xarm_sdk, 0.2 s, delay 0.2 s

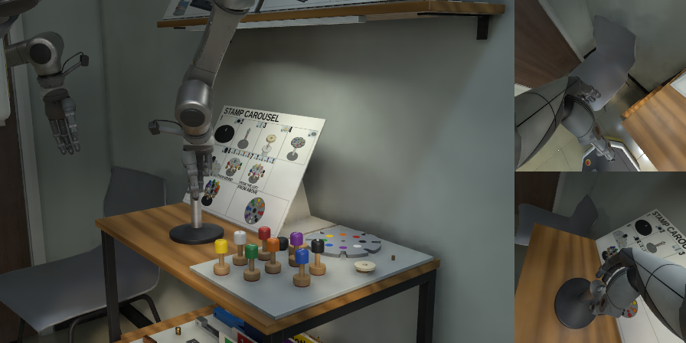R 542 41 911, 1 -1 -100, 58 82 -1, 49, tips 13 18 134, 26 84 135, 7 84 135, -11 43 71. L 390 373 1002, 9 -49 -86, -20 -86 47, 104, tips 9 10 133, 25 -112 135, 6 -113 135, -11 -113 131. Base. Camera -110 -1051 1238, 59 78 -22, 79 -61 -1
right.set_servo_cartesian([541.7, 41.0, 910.6, -179.7, 0.9, 144.6])
right.set_gripper_position(404)
right.move_thumb(13.2, 18.1, 134.2)
right.move_index(25.5, 83.6, 135.4)
right.move_middle(7.1, 83.6, 135.1)
right.move_ring(-10.6, 43.4, 71.3)
left.set_servo_cartesian([390.3, 372.6, 1002.3, 151.4, -10.0, -7.5])
left.set_gripper_position(850)
left.move_thumb(8.8, 9.9, 133.1)
left.move_index(24.9, -112.5, 134.8)
left.move_middle(6.5, -112.6, 135.3)
left.move_ring(-11.3, -113.2, 131.3)
base.move(0.0, 0.0, 0.0)

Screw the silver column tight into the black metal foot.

right.set_servo_cartesian([543.5, 42.1, 911.7, -180.0, 0.3, 150.0])
right.move_thumb(13.1, 18.2, 134.2)
right.move_index(25.6, 83.7, 135.4)
right.move_middle(7.1, 83.7, 135.1)
right.move_ring(-10.6, 43.4, 71.0)
left.set_servo_cartesian([390.3, 372.7, 1002.5, 151.4, -10.0, -7.5])
left.move_ring(-11.4, -113.2, 131.3)
